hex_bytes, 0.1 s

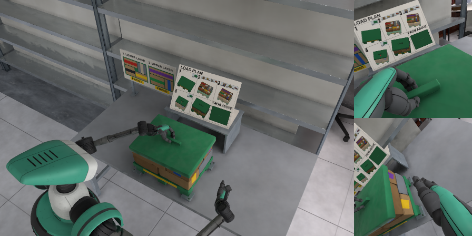R 112 1358 894, -71 28 65, 68 51 52, 30, tips 56 104 74, 27 145 95, 5 153 102, -17 145 98, -40 123 85. L -77 1372 1234, 37 92 -10, -53 12 -84, 13, tips 15 -38 124, 23 -66 125, 6 -65 125, -10 -43 56, -22 -42 51. Base. Camera 1643, -2 70 72, 100 3 0

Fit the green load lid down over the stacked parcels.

800800800800800800AF28008008008008008008008008008008008008008008007F87FE81B7F47FD7FDFFF800800800800800800800800800800800800800800800800800800
